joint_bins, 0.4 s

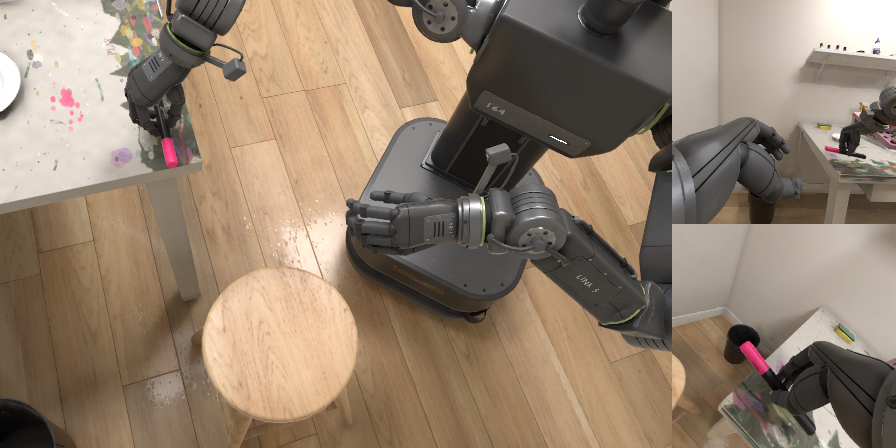R joints 18 107 -10 109 82 -67 57, 455 -487 804, 4 9 -99, 82 -58 -2, 9, tips 13 31 104, 18 54 107, 4 52 107, -11 48 102, -23 65 91. L joints 75 15 -60 107 56 -47 74, 464 -178 885, -15 -81 -57, -84 41 -35, 32, tips 13 -17 104, 18 -62 105, 3 -62 105, -11 -62 102, -24 -64 92. Torso joints 409. Camera 818 -153 1537, -43 -6 -90, -44 89 15

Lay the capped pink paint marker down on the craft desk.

100 134 129 122 113 135 142 0 128 128 128 128 128 128 128 128 128 128 128 128 128 128 128 127 141 132 139 135 127 127 103 128 128 128 128 128 128 128 128 128 128 128 128 128 128 128 128
